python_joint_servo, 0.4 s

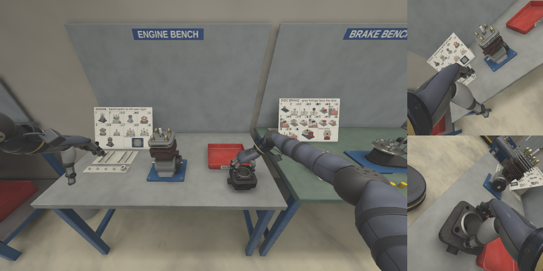R joints 82 24 -96 45 130 -72 -86, 638 -150 89, 0 1 -100, -12 99 1, 80, tips 15 -1 125, 21 93 126, 4 94 125, -13 95 122, -27 94 107. L joints 8 75 27 126 78 -95 29, 412 398 311, 0 0 -100, -100 0 0, 96, tips 15 12 123, 21 -106 124, 4 -106 125, -13 -107 122, -28 -104 102. Torso joints 651. Base. Head 5 33. Camera 138 7 623, 84 8 -54, 9 -100 0
right.servo_j([1.431, 0.425, -1.678, 0.787, 2.265, -1.257, -1.499])
right.gripper.move(0.080)
right.move_thumb(0.015, -0.001, 0.125)
right.move_index(0.021, 0.093, 0.126)
right.move_middle(0.004, 0.094, 0.125)
right.move_ring(-0.013, 0.095, 0.122)
right.move_little(-0.027, 0.094, 0.107)
left.servo_j([0.134, 1.314, 0.466, 2.207, 1.356, -1.656, 0.507])
left.gripper.move(0.096)
left.move_thumb(0.015, 0.012, 0.123)
left.move_index(0.021, -0.106, 0.124)
left.move_middle(0.004, -0.106, 0.125)
left.move_ring(-0.013, -0.107, 0.122)
left.move_little(-0.028, -0.104, 0.102)
torso.move(0.651)
base.move(0.000, 0.000, 0.000)
head.move(0.091, 0.575)

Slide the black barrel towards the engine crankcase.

right.servo_j([1.433, 0.435, -1.683, 0.858, 2.249, -1.198, -1.428])
right.gripper.move(0.065)
right.move_thumb(0.017, 0.041, 0.122)
right.move_index(0.021, 0.070, 0.126)
right.move_middle(0.005, 0.088, 0.125)
right.move_ring(-0.013, 0.086, 0.123)
right.move_little(-0.027, 0.096, 0.107)
left.servo_j([0.131, 1.306, 0.474, 2.203, 1.353, -1.661, 0.498])
